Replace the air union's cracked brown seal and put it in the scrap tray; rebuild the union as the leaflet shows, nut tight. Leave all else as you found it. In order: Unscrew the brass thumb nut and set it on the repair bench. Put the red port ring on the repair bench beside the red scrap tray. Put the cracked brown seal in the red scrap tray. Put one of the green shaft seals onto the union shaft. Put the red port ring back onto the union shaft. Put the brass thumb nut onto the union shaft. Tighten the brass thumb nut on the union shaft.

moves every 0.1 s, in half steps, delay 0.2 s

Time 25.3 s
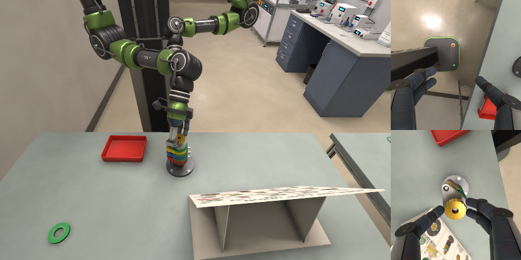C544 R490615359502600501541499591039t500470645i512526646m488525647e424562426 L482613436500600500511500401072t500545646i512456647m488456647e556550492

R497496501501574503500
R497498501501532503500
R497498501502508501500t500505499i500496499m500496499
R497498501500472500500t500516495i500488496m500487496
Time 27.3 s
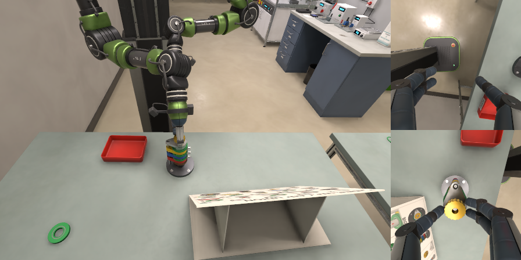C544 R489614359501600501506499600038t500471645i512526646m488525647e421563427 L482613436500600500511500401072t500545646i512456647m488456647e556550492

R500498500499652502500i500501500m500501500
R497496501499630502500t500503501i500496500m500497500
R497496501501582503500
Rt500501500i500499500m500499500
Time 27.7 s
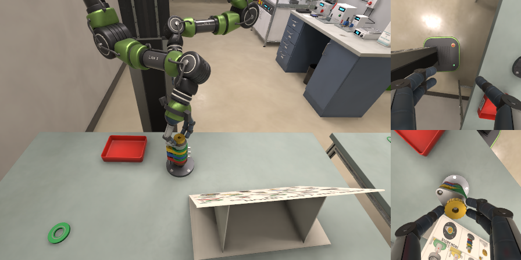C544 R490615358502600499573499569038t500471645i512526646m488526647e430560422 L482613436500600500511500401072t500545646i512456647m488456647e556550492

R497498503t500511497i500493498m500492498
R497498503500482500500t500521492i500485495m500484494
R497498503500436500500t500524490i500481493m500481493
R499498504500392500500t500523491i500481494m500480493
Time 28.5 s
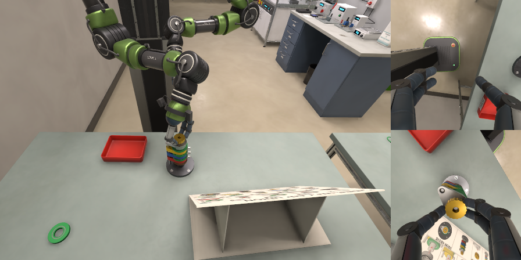C544 R490615358501600501547499588031t500474644i512523646m488522646e428560423 L482613436500600500511500401072t500545646i512456647m488456647e556550492

R497498503496350499500
R497496501495370496500t500513496i500490497m500490497
R497496501495416496500t500502499i500498499m500498499
R497496501497458497500t500499500i500501500m500501500
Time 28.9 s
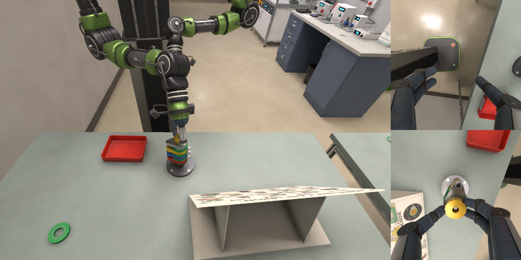C544 R490614359500600501456499590031t500474644i512523646m488522646e416565429 L482613436500600500511500401072t500545646i512456647m488456647e556550492

Rt500498500i500502500m500503500
Rt500498500i500502500
Rt500499500
Ri500501500
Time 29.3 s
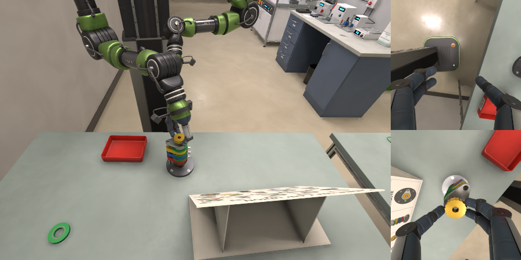C544 R490614359501600500440500580037t500471645i512525646m488524646e414565430 L482613436500600500511500401072t500545646i512456647m488456647e556550492

Rt500502500
R497498501500504500500
R497500501500536500500
R497500501500580500500
R497500503499618502500
R497498501499638502500
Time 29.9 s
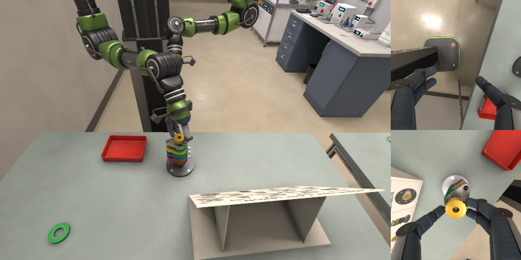C544 R490614359501600500449500586037t500472645i512526646m488525646e415565430 L482613436500600500511500401072t500545646i512456647m488456647e556550492

R499498502497648501500
R500496500497650501500t500502499
R500496500497652501500
R498496499497650501500t500499500i500499500m500499500
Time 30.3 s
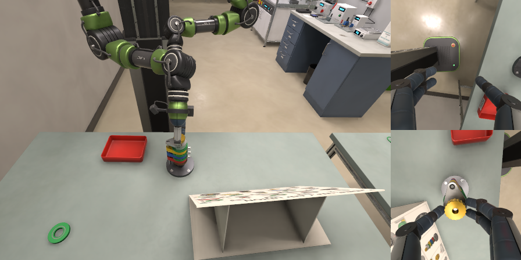C544 R490615359501600501523499597037t500471645i512526646m488525646e425562425 L482613436500600500511500401072t500545646i512456647m488456647e556550492

R497496501499616502500t500502501i500497500m500497500
R496496500499568502500t500513497i500490497m500490497
Rt500524492i500482494m500482494
R497498503500506500500t500527489i500479493m500478492
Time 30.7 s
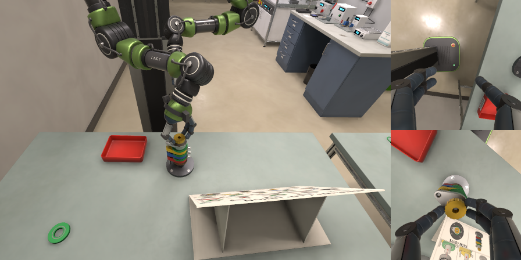C544 R489614359501600499584500554035t500472645i512524646m488524646e434557419 L482613436500600500511500401072t500545646i512456647m488456647e556550492

R497498501500468500500t500524490i500481493m500479492
R497498501500422500500t500524491i500480494m500479493
R497498503500382500500t500523491i500481494m500480493
R497498503499360502500t500522492i500482494m500481494
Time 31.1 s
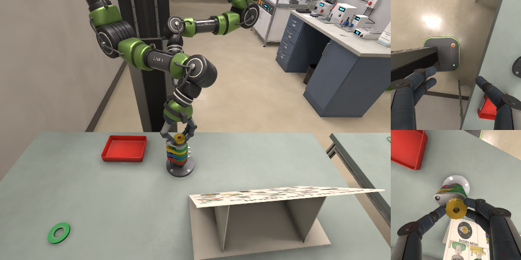C544 R489615358501600499583500556031t500475644i512523646m488523646e432558420 L482613436500600500511500401072t500545646i512456647m488456647e556550492

R497496503497352501500t500521492
R497496503497348501500t500521493i500483495
R497496503498350499500m500482494
R497496503499352497500t500520493i500485495m500484495
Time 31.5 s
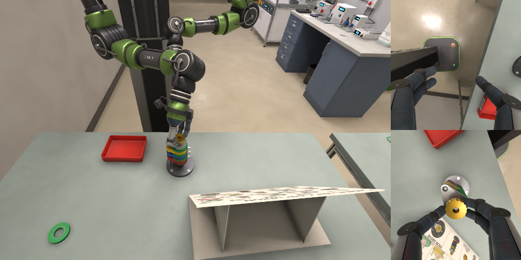C544 R490614359500600501520499598031t500474644i512523646m488523646e422563427 L482613436500600500511500401072t500545646i512456647m488456647e556550492

R497496501497384497500t500510497i500493498m500492498
R498496499497430497500t500501500i500501500m500501500
R497498501497498497500t500499500i500502500m500502500
R497498501499562497500t500498500i500503500m500503500
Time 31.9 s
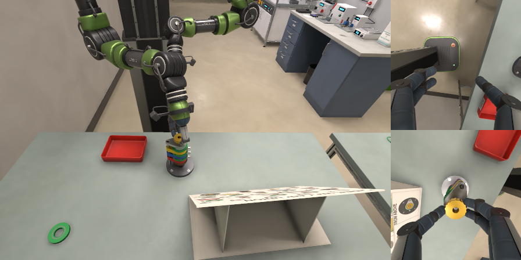C544 R490614359499600500447499585032t500473644i512523646m488523646e415565430 L482613436500600500511500401072t500545646i512456647m488456647e556550492

R499500502501608498500
R500500500500634500500i500501500
R500498500498646499500
R500496500497650501500
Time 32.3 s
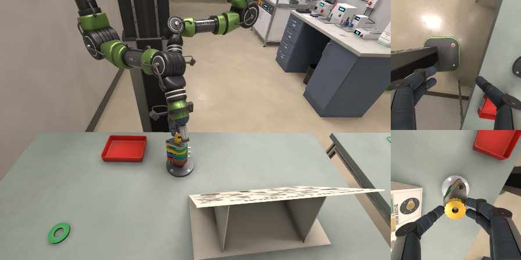C544 R490614359500600501477499597038t500471645i512526646m488526646e419564428 L482613436500600500511500401072t500545646i512456647m488456647e556550492

R500496500497652501500
R498496499499652502500
R498496499499626502500t500503501i500497500m500497500
R496496500499578502500t500499501i500500501m500499500
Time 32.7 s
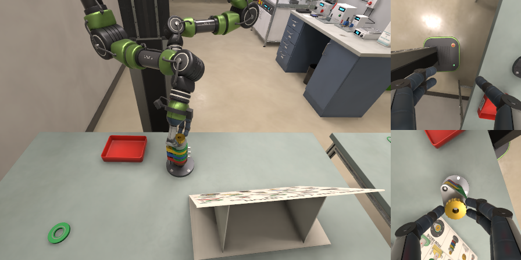C544 R490614359501600500558499581038t500471645i512526646m488526646e430559422 L482613436500600500511500401072t500545646i512456647m488456647e556550492

Rt500507499i500494499m500494499
Rt500517494i500487496m500487496
R497498501502476501500t500517494i500486495m500487496
R499498502502430501500i500487496
